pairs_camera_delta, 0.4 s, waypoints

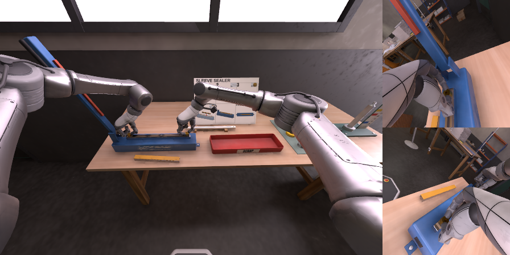R -24 31 675, 0 75 66, -91 27 -31, 3, tips 18 37 121, 19 66 124, 7 48 68, -11 46 61. L -322 41 665, 0 76 65, 91 -27 32, 4, tips 17 -36 122, 20 -65 124, 7 -48 68, -11 -46 60. Base. Head 0 40. Camera 551, 0 -76 -65

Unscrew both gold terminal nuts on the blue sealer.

R: position x=-1 y=+1 z=+0 rotation rx=-0.7 ry=-26.2 rz=-22.6 grip=-3 thumb thumb_x=+0 thumb_y=+11 thumb_z=-4 index index_x=+2 index_y=-16 index_z=-8 middle middle_x=+0 middle_y=+0 middle_z=-1 ring ring_x=+0 ring_y=+0 ring_z=+0 | L: position x=+0 y=-1 z=+0 rotation rx=+0.0 ry=-25.9 rz=-21.9 grip=-4 thumb thumb_x=+1 thumb_y=-15 thumb_z=-5 index index_x=+1 index_y=+14 index_z=-8 middle middle_x=+0 middle_y=+0 middle_z=+0 ring ring_x=+0 ring_y=-1 ring_z=+0 | base forward=+0 left=+0 turn_left=+0.0
